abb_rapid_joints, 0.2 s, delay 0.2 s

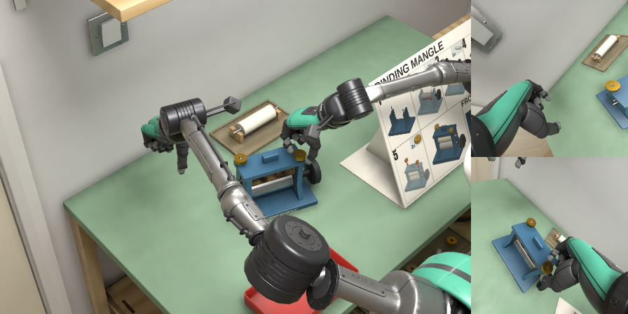R joints 115 20 -87 96 -114 83 -109, 564 39 954, -2 0 -100, 100 9 -2, 19, tips 15 23 124, 16 71 125, 6 44 74, -10 41 66, -21 39 59. L joints -36 138 49 71 120 -52 2, 684 276 1012, 0 0 -100, -96 29 0, 32, tips 15 -15 124, 15 -79 125, 6 -44 74, -10 -40 66, -22 -39 60. Torso joints 154. Base. Camera -108 850 1967, 52 -49 -70, -68 -74 1
T_ROB_R: MoveAbsJ [114.8,20.3,-87.3,96.0,-113.6,83.4,-108.6], vmax, fine, tool0;
T_ROB_R: g_MoveTo 19.4;
T_ROB_R: Set_thumb [14.6,23.1,124.5];
T_ROB_R: Set_index [15.5,71.2,125.2];
T_ROB_R: Set_middle [6.2,43.8,74.0];
T_ROB_R: Set_ring [-10.0,40.6,65.8];
T_ROB_R: Set_little [-21.5,38.9,59.4];
T_ROB_L: MoveAbsJ [-35.5,138.1,48.6,71.1,120.0,-52.4,1.6], vmax, fine, tool0;
T_ROB_L: g_MoveTo 32.0;
T_ROB_L: Set_thumb [15.1,-14.6,124.1];
T_ROB_L: Set_index [14.8,-79.5,125.2];
T_ROB_L: Set_middle [6.4,-43.6,73.8];
T_ROB_L: Set_ring [-9.8,-39.9,66.4];
T_ROB_L: Set_little [-21.5,-38.9,60.0];
Set_torso [154.1];
Set_base [0.0,0.0,0.0];

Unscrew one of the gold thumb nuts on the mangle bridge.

T_ROB_R: MoveAbsJ [116.7,10.8,-89.5,87.9,-113.8,99.1,-84.3], vmax, fine, tool0;
T_ROB_R: Set_thumb [14.7,23.2,124.5];
T_ROB_R: Set_index [15.4,70.3,125.1];
T_ROB_R: Set_middle [6.1,43.9,74.3];
T_ROB_R: Set_ring [-10.1,40.6,65.3];
T_ROB_R: Set_little [-21.5,39.4,59.2];
T_ROB_L: g_MoveTo 31.9;
T_ROB_L: Set_thumb [15.2,-14.7,124.2];
T_ROB_L: Set_middle [5.9,-43.4,74.3];
T_ROB_L: Set_ring [-9.9,-40.1,66.0];
T_ROB_L: Set_little [-21.3,-39.0,60.0];
Set_base [0.1,0.0,0.0];
